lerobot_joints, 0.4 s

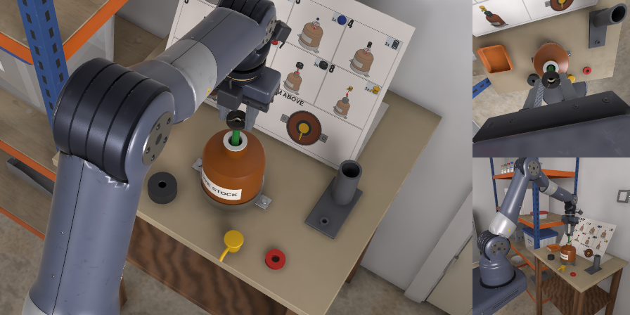R joints 10 36 75 -1 69 -1, 547 -91 953, 1 -1 -100, -16 -99 1, 34. Torso joints 455. Camera -127 -230 1910, 53 10 -84, 28 -96 6
{"j1.pos": 10.4, "j2.pos": 35.8, "j3.pos": 74.9, "j4.pos": -0.6, "j5.pos": 68.7, "j6.pos": -0.7, "grip.pos": 31, "t1.pos": 455.0}

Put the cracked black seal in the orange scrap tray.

{"j1.pos": 2.9, "j2.pos": 38.8, "j3.pos": 69.7, "j4.pos": -0.3, "j5.pos": 70.8, "j6.pos": 6.6, "grip.pos": 19, "t1.pos": 455.0}
